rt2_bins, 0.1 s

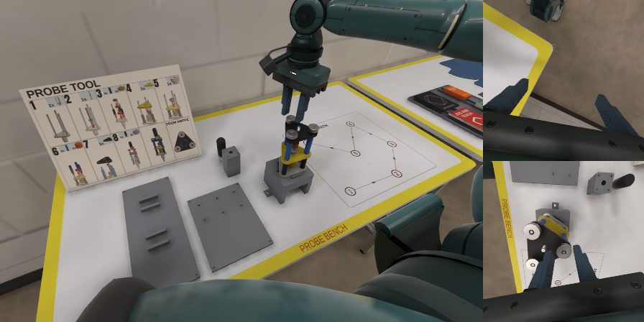R 463 -347 1048, 0 0 -100, 96 27 0, 32. L 278 360 967, 0 -1 -100, -29 96 -1, 110. Base. Head -26 46. Camera 102 -35 1355, 63 -30 -72, -43 -90 0

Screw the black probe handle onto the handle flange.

0 130 130 134 128 128 128 181 128 128 128 128 128 128 0 128 128 128 128 128
